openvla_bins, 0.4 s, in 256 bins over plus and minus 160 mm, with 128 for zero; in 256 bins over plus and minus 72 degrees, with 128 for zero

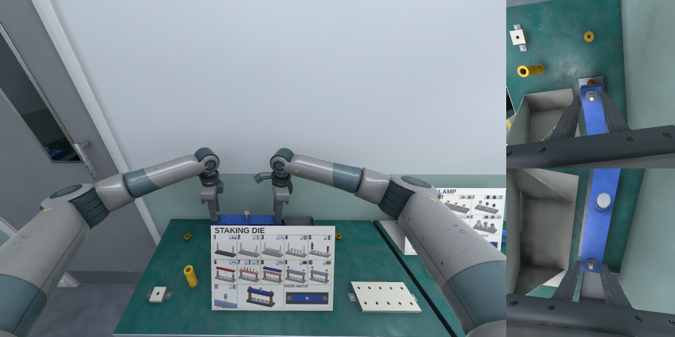R 100 190 731, 0 83 55, -1 -55 83, 42. L -157 188 731, 0 84 55, -1 -55 84, 42. Base. Camera 1552, 0 -84 -55

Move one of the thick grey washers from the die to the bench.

127 133 133 128 128 128 84 128 133 133 128 128 128 84 128 128 128
